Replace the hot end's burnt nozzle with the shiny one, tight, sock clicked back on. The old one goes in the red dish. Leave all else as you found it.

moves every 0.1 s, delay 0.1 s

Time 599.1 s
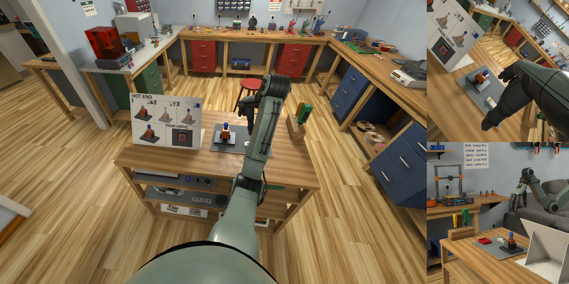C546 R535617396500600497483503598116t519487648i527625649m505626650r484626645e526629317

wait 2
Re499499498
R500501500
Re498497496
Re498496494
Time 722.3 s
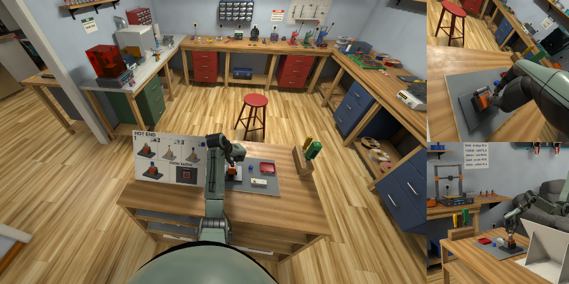C546 R526682391498600499584503555002t520541648i522570649m508553582r487548573e499657290

R500499499500473500500
R500499500500467500500m500500496r500501497
R500499500501465500500
R500499500501465501500m500501497r500501497
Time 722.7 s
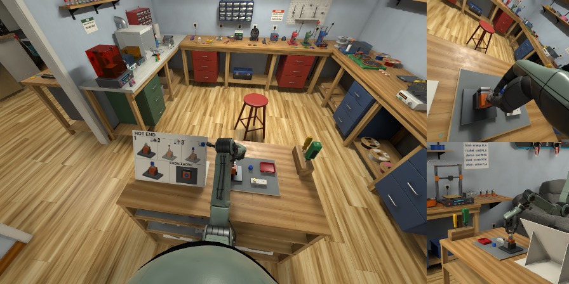C546 R526682392499600497549503587002t520541648i522570649m508553578r487550570e503660285

R500499500500465501500
R500499500500465501500
R500499500501465501500r500502499
R500499500500465501500
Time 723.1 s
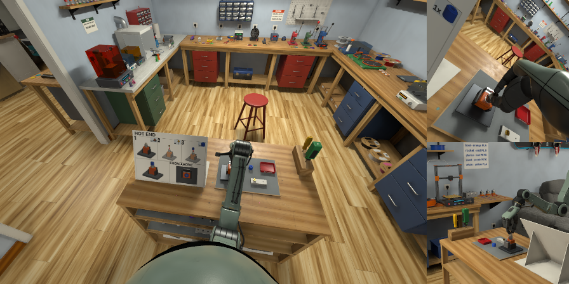C546 R526682392500600497497503600002t520541648i522570649m508554576r487551568e510659285

R500499500500464501500
R500499500500463501500
R500498500500462500500
R500498500500461500500
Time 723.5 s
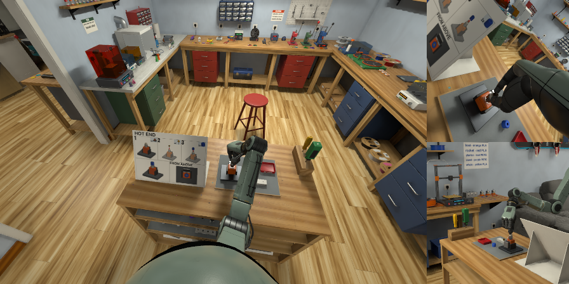C546 R525682392502600498443503582002t520541648i522570649m508554576r487552567e517653293

R500498500499461501500
R500498500499461501500
R500498500500462500500
R500498500500464500500
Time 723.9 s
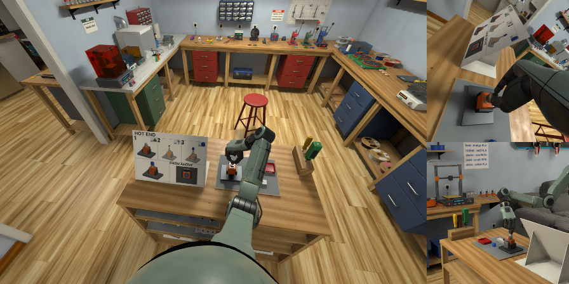C546 R525682392503600499407503536002t521541648i522570649m508554576r487552567e524641307

R500498500499466500500
R500498499499469500500
R500498499500475500500
R500498499500483500500
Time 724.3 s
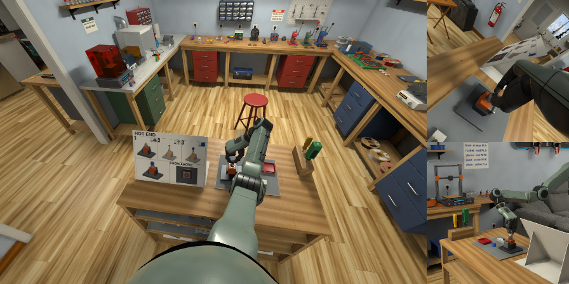C546 R524682392502600500401502489002t521541648i522570649m508554576r487552567e526626319

R500498499500492500500
hold
hold
R500498500t499507498i501492498
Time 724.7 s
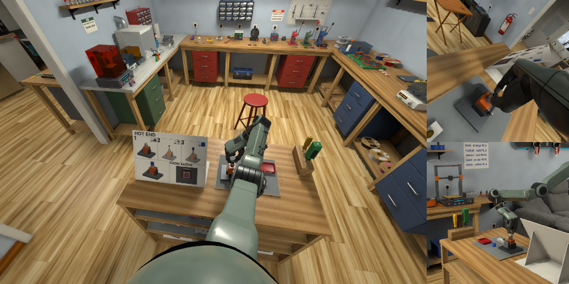C546 R524682392502600500402502482002t520541648i522570649m508554576r487552567e526623321

Rt500503499i501497499
Rt500499500i500501500
hold
Rt500499500
Rt500499500i500501500
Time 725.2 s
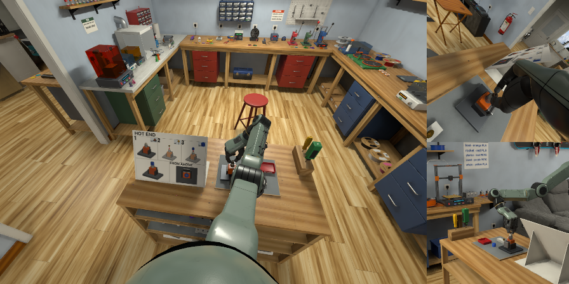C546 R524681392502600500402502482005t520539648i522572650m508554576r487552567e526623321

Rt500497500i499502500
Rt500493500i499508500m500500502r500499503
Rt500493501i499508500m500501505r500498506
Ri499507500m500499505r500499506
Rt499497501m500499509r500499507
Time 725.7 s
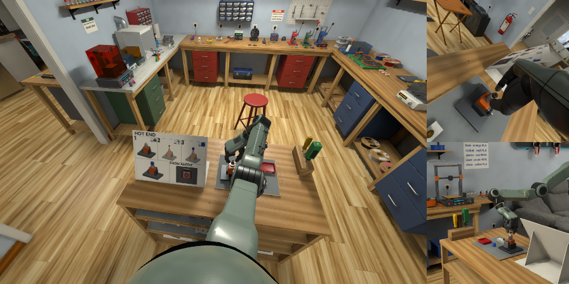C546 R524681392502600500402502483016t520532648i521580650m508554580r487550572e526623321

Rr500499506
R500500500500501500500t500499500m500501504r500498505
R500500500500510500500m500500503
R500501500500521499500r500499502
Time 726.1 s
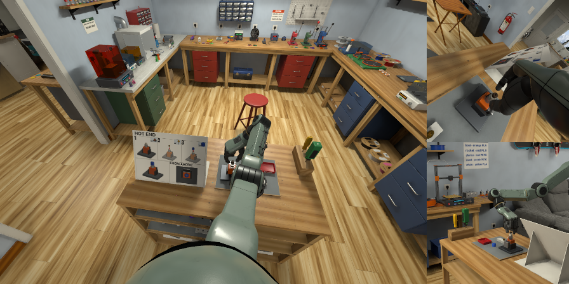C546 R524681392502600500401502489018t519531649i520581650m508553587r487549579e526625320

R500502499500528500500
R500500499500531500500m500500502
R500500499500533500500
R500501500501536500500
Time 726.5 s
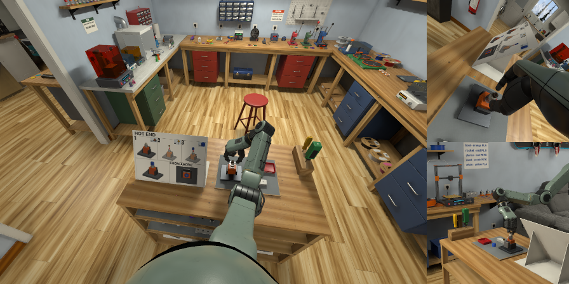C546 R525681392503600498406503535018t520531649i520581650m508552590r487548580e524640308

R500502500501539500500
R500501499500540500500
R500500499500540500500
R500500500501540500500
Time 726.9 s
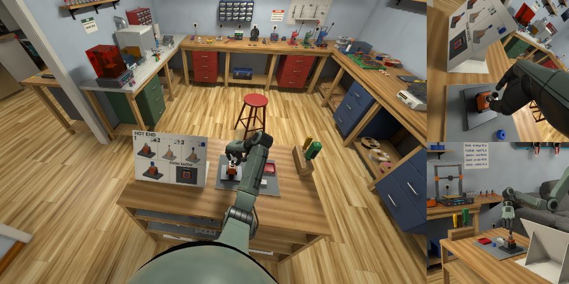C546 R525682392501600497444503583018t520531649i520581650m508552590r487548580e518653294

R499501500501538500500
R499501500500536499500
R500500500500536499500
R500500500500535499500
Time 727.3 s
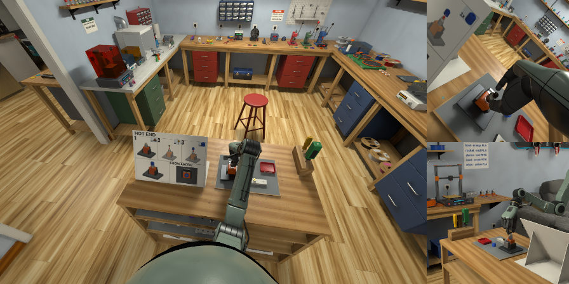C546 R526682392499600497498503600018t520531649i520581650m508552590r487548580e510659285

R499501500500535499500
R499502500500535499500
R500501500500535499500
R500500500499535499500
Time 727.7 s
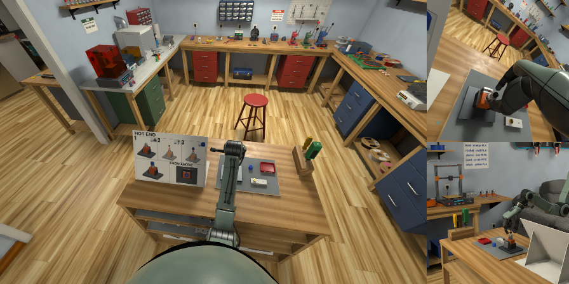C546 R526682391497600499550503586018t520531649i520581650m508552590r487548580e504660284

R499500501499535499500t500502500
R499501501499532499500t500501500i500501500
R500501501499526498500t500505499i500497499m500500499r500500499
R500500500499515499500t500501500i500500501m499500500r499500500
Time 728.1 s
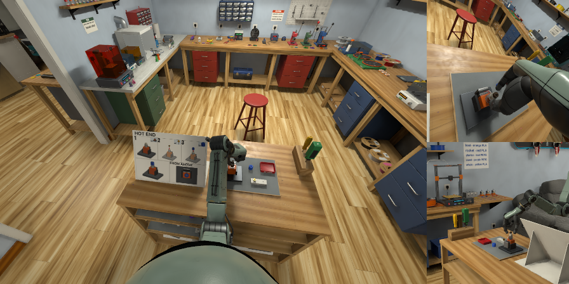C546 R526682391497600500585503553016t520532649i520581649m508553590r487548580e499657290

Rt500499500r499500500
Rt500503500i500498500m500500499r500500499
Rt500500501i500498499m501500500r501500500
Rt500502500i500496499m501500500
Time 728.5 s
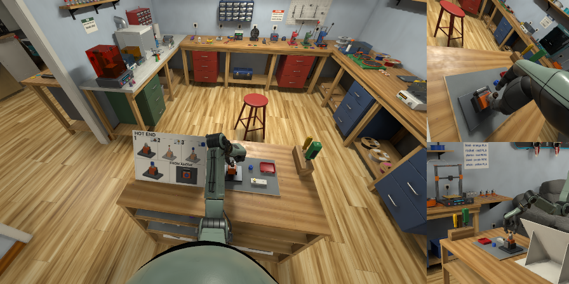C546 R526682391497600499587503550013t520534649i521579650m508552589r487548579e499657292

Ri500500501m500500501
Rt500504500i500497501
Rt500504500i501496500
Rt500504500i501493500
Rt500505500i501494500
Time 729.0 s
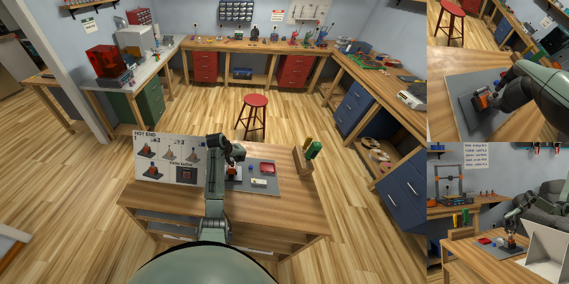C546 R526682391497600499587503550008t520537649i521576650m508552590r487548579e499657291

Rt500503499i500497499m500500499
Rt500509498i501492498m500500497r500500497
Rt501513496i502488496m500499496r500500496
Rm500500496
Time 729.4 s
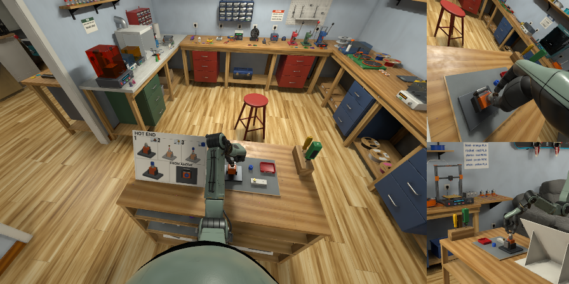C546 R526682391497600499587503550002t520541648i521571650m508552588r487548578e499657291

Ri502489496m500500496r500500496
Rm500500496
R500500500500498500500m500500496r500500497
R500499500500491500500m500500496r500501497
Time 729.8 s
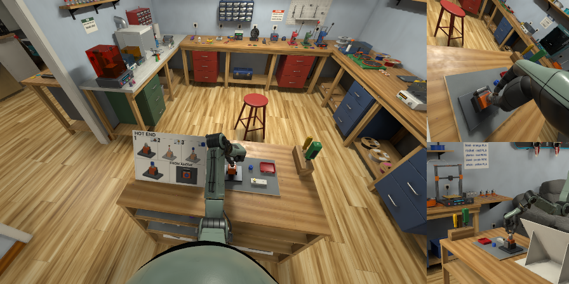C546 R526682391497600499586503550000t520542648i522571650m508552583r487548573e499657291

R500499500500483500500
R500499500500474500500m500500496r500501497
R500499500500467500500
R500499500501465500500m500501497r500501497
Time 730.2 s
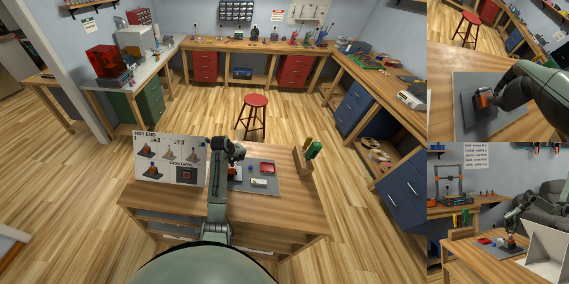C546 R526682391498600497566503575000t520542648i522571650m508552578r487550570e502660286

R500499500501465501500
R500499500500465501500
R500499500500465500500m500501499r499502499
R500499500500465501500
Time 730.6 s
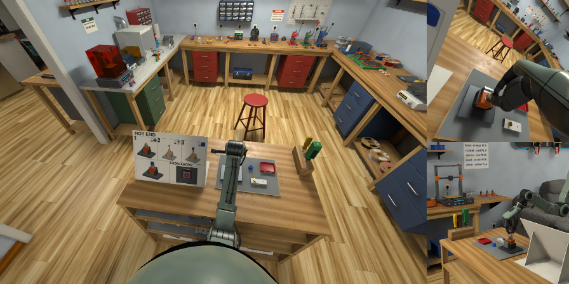C546 R526682392500600497518503598001t520542648i522571650m508553576r487550568e508660284

R500499500500464501500
R500498500500464501500
R500498501500463501500
R500499501500462501500
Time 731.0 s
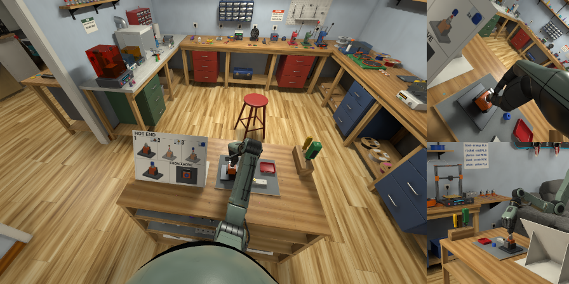C546 R525682392502600497463503593002t520542648i522571650m508554576r486552567e515655291

R500498500500462501500
R500498500500461501500
R500498500500461500500
R499498500499462500500
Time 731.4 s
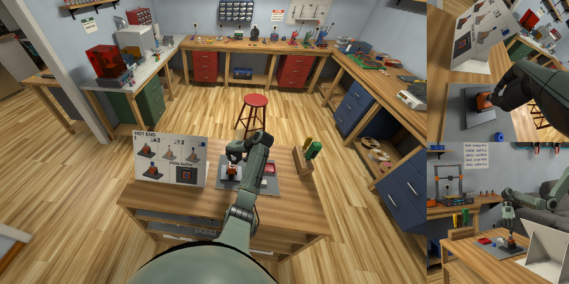C546 R525682392502600499417503556002t520542648i522571650m508554576r486552567e523644303

R499498500499464500500
R500498500500466500500
R500498500500470500500
R499498500499475500500
